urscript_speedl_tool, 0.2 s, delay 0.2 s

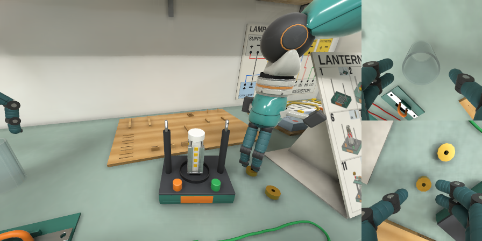R 170 210 268, 0 100 0, -65 0 -76, 38, tips 0 -28 146, 12 27 147, -12 27 147. L -380 140 236, 0 100 0, 41 0 91, 78, tips 0 47 146, 12 -47 146, -12 -48 147. Base. Head -16 24. Camera 1078, 0 41 91, 100 0 0

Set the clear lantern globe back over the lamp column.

speedl(in_tool([0.000, 0.000, 0.000, 0.00, 0.00, 0.00]), a=5) # right
rq_move(177) # right
set_thumb([0.000, 0.000, 0.000]) # right
set_index([0.000, 0.000, 0.000]) # right
set_middle([0.000, 0.000, 0.000]) # right
speedl(in_tool([-0.003, 0.001, 0.102, 0.00, 0.00, 0.00]), a=5) # left
rq_move(103) # left
set_thumb([0.000, 0.029, 0.002]) # left
set_index([0.000, -0.022, 0.000]) # left
set_middle([0.000, -0.014, 0.000]) # left
set_base([0.000, 0.000, 0.00])
set_head([0.00, 0.00])
